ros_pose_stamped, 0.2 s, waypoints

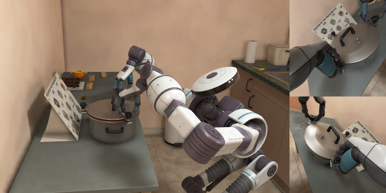R 535 -393 182, -1 0 -100, 95 31 -1, 25, tips 21 36 153, 34 80 154, 8 82 154. L 625 -110 181, 1 1 -100, -74 67 0, 25, tips 22 -34 153, 34 -80 154, 8 -79 154. Base. Camera 1144 1121 762, -42 -84 -34, -90 43 4
right_pose: {position: {x: 0.5346, y: -0.3930, z: 0.1822}, orientation: {x: -0.588, y: -0.809, z: 0.001, w: 0.005}}
right_gripper: {position: 0.0248}
right_thumb: {thumb_x: 0.0214, thumb_y: 0.0357, thumb_z: 0.1530}
right_index: {index_x: 0.0340, index_y: 0.0800, index_z: 0.1541}
right_middle: {middle_x: 0.0084, middle_y: 0.0818, middle_z: 0.1541}
left_pose: {position: {x: 0.6246, y: -0.1103, z: 0.1805}, orientation: {x: -0.407, y: 0.914, z: 0.003, w: 0.006}}
left_gripper: {position: 0.0255}
left_thumb: {thumb_x: 0.0219, thumb_y: -0.0337, thumb_z: 0.1530}
left_index: {index_x: 0.0337, index_y: -0.0800, index_z: 0.1541}
left_middle: {middle_x: 0.0082, middle_y: -0.0793, middle_z: 0.1543}
base: {forward: 0.0000, left: 0.0000, turn_left: 0.000}

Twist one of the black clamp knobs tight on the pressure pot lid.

right_pose: {position: {x: 0.5356, y: -0.3945, z: 0.1806}, orientation: {x: -0.747, y: -0.665, z: 0.002, w: 0.001}}
right_gripper: {position: 0.0107}
right_thumb: {thumb_x: 0.0228, thumb_y: 0.0570, thumb_z: 0.1468}
right_index: {index_x: 0.0318, index_y: 0.0701, index_z: 0.1514}
right_middle: {middle_x: 0.0080, middle_y: 0.0710, middle_z: 0.1503}
left_pose: {position: {x: 0.6256, y: -0.1106, z: 0.1809}, orientation: {x: -0.204, y: 0.979, z: 0.000, w: -0.002}}
left_gripper: {position: 0.0106}
left_thumb: {thumb_x: 0.0233, thumb_y: -0.0569, thumb_z: 0.1462}
left_index: {index_x: 0.0321, index_y: -0.0686, index_z: 0.1505}
left_middle: {middle_x: 0.0081, middle_y: -0.0680, middle_z: 0.1501}
base: {forward: -0.0009, left: 0.0002, turn_left: 0.000}
